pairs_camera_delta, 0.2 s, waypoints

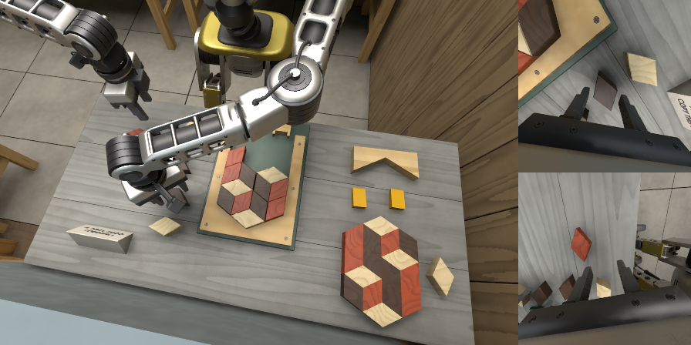R -280 -161 654, 2 35 94, 0 -94 35, 44. L -205 49 629, 3 35 94, -85 50 -16, 53. Base. Camera 641, -2 -35 -94

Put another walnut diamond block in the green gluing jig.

L: position x=+0 y=+2 z=+7 rotation rx=-0.4 ry=-0.5 rz=-0.3 | base forward=+0 left=+0 turn_left=+0.0
